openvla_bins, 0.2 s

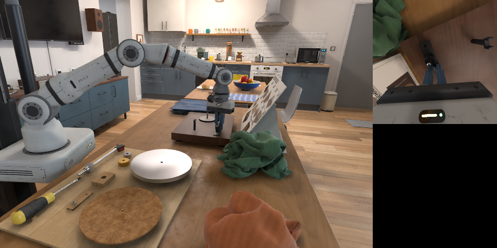R 146 13 1002, -2 94 33, -86 -18 48, 8. Base. Camera 401, 2 -94 -33

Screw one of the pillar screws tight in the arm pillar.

128 128 128 126 198 151 30 128 128 128
